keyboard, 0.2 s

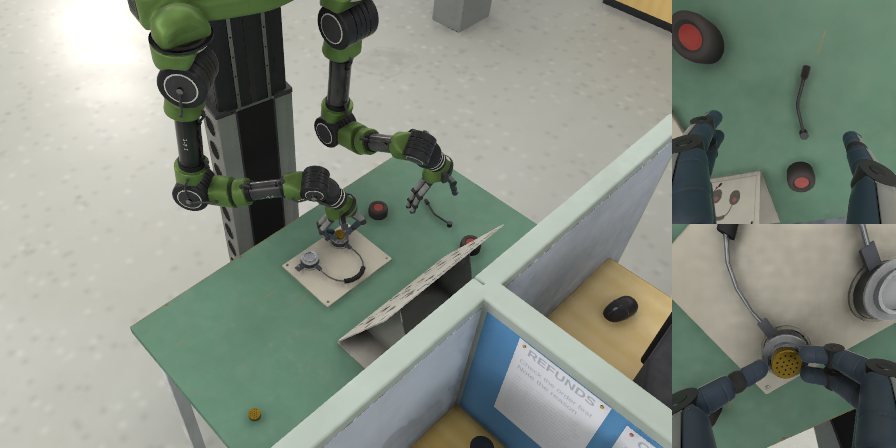R 15 1424 1254, 0 100 0, -97 0 -22, 29, tips 0 -24 128, 12 22 130, -12 23 130. L 286 1365 1344, 0 100 0, 91 0 42, 126, tips 0 75 145, 12 -74 147, -12 -74 147. Base. Camera 2307, 0 74 67, 100 0 0

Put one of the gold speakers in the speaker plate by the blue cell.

R> r1 z3
